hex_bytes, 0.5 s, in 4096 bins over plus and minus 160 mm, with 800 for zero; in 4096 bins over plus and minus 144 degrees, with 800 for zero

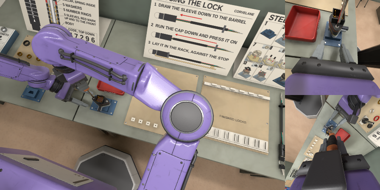R -210 554 263, -2 100 1, -53 -1 84, 30. L -250 753 276, 74 64 -20, -27 0 -96, 50. Base. Camera 787, 0 93 36, 100 0 0

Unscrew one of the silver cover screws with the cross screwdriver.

8067EF7FF81280A46DFFA80080080080080080078C800800800
